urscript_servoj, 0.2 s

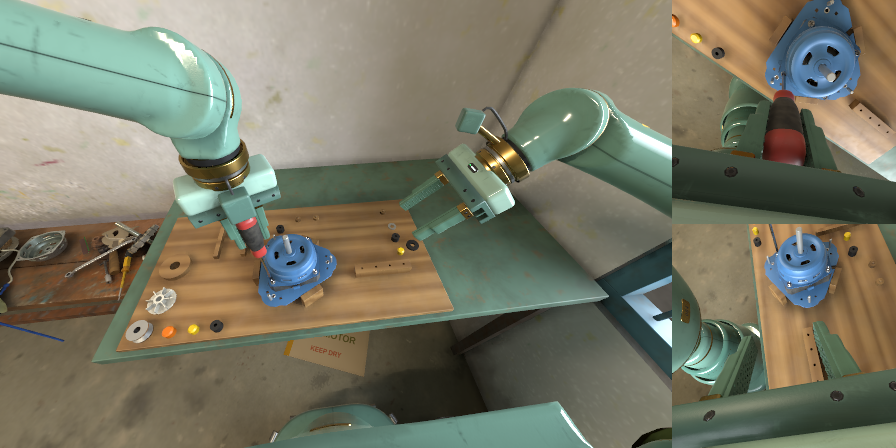R joints 74 67 -55 124 -87 81 -62, 402 -167 247, -1 71 -71, 100 1 -1, 58. L joints 139 27 -119 118 141 -80 124, 400 102 238, 0 0 -100, 41 -91 0, 29. Torso joints 290. Base. Camera 164 -8 522, 65 -7 -76, -11 -99 0
servoj([1.2843, 1.1778, -0.9567, 2.1633, -1.5240, 1.4152, -1.0841]) # right
rq_move(120) # right
servoj([2.4298, 0.4645, -2.0837, 2.0639, 2.4681, -1.3945, 2.1558]) # left
rq_move(188) # left
set_torso([0.290])
set_base([0.000, 0.000, 0.0000])

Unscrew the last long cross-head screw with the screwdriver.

servoj([1.2847, 1.1750, -0.9582, 2.1615, -1.5258, 1.4161, -1.0838]) # right
servoj([2.3233, 0.5136, -1.9664, 2.0635, 2.4379, -1.5178, 1.7373]) # left
rq_move(255) # left
set_base([0.000, 0.000, -0.0001])
